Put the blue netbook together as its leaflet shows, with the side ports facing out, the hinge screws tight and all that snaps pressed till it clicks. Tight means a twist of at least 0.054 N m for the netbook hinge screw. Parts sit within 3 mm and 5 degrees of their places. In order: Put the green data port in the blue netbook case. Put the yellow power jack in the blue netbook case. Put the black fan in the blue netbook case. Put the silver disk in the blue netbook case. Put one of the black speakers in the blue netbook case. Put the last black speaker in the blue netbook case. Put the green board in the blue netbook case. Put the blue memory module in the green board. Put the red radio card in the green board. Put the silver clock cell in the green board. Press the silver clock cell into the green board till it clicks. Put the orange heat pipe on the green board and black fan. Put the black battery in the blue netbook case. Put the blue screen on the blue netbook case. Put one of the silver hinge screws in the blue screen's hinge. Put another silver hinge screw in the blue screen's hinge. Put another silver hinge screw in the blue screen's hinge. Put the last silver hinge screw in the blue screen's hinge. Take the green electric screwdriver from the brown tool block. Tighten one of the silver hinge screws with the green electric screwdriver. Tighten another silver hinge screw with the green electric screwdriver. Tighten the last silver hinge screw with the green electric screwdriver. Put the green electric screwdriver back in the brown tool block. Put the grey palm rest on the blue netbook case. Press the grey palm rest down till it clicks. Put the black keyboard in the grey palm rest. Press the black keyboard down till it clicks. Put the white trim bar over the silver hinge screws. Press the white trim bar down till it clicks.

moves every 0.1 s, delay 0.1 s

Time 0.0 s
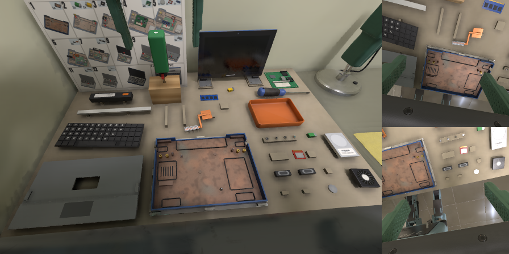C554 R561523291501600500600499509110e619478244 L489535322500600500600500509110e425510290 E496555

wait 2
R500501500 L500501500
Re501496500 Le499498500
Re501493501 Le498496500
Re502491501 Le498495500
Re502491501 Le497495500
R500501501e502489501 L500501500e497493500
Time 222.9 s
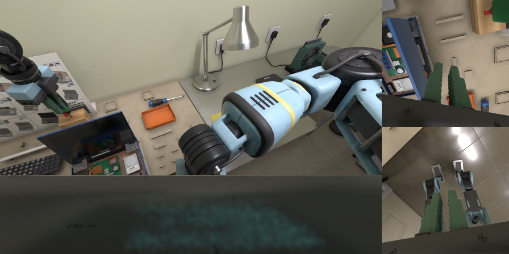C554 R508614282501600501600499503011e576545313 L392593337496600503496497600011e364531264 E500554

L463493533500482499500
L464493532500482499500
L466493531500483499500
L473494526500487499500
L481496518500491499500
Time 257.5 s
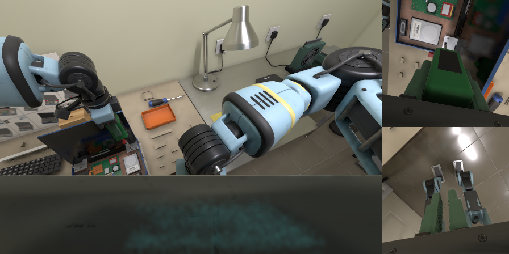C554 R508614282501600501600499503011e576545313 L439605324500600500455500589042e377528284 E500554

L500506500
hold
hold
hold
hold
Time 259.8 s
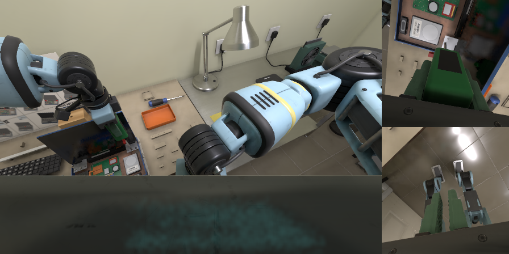C554 R508614282501600501600499503011e576545313 L439605324500600500450500587042e377528283 E500554

L500491500
Le501494499
hold
hold
hold
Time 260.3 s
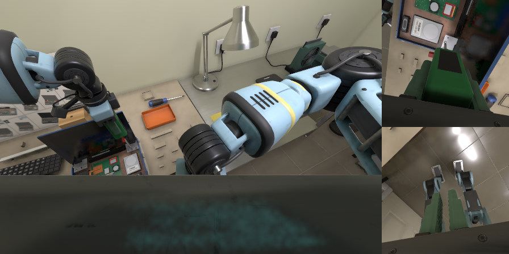C554 R508614282501600501600499503011e576545313 L439603324500600500449500586042e377526283 E500554

L498492499
L494485497500501500500
L482486491
L469493484500502500500
L459497479500502500500
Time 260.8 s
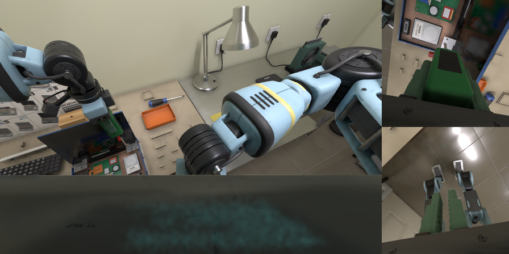C554 R508614282501600501600499503011e576545313 L435599323500600500450500586042e374525278 E500554

L456498478500502500500
L456499478499502500500
L457500478499503500500
L457501478500503501500
L456500479500502501500
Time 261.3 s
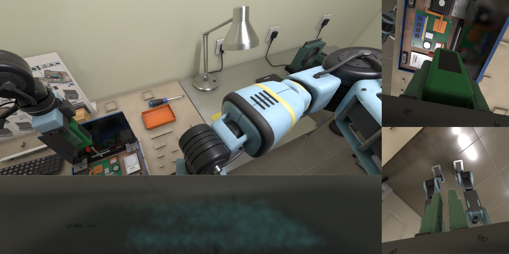C554 R508614282501600501600499503011e576545313 L413598311501600500454500589042e360534255 E500554

L461502481500502500500
L467505485500502500500
L481509494
L492510502
L498507504
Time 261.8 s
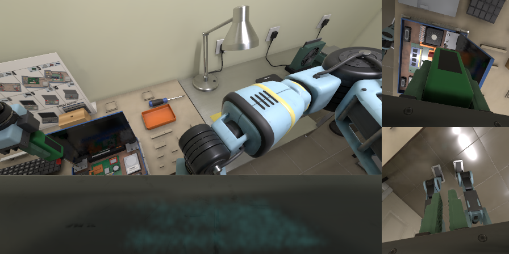C554 R508614282501600501600499503011e577545313 L395600303501600501457500590042e356543236 E500554

hold
hold
hold
L501502499
L501506500
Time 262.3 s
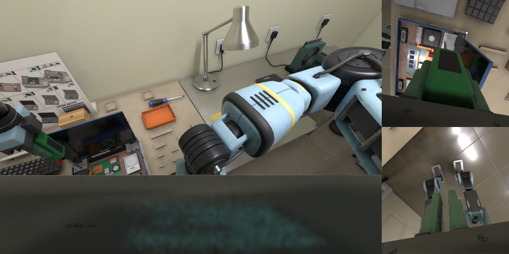C554 R508614282501600501600499503011e576545313 L394602304500600501457500590042e356543236 E500554

L500507500
L499505500
L500505500
L500507500
hold
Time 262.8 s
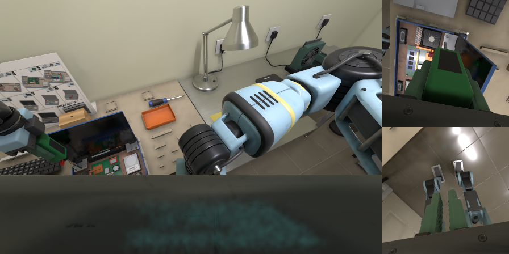C554 R508614282501600501600499503011e576545313 L394605304500600500457500590042e356543237 E500554

L499508500
hold
hold
hold
hold
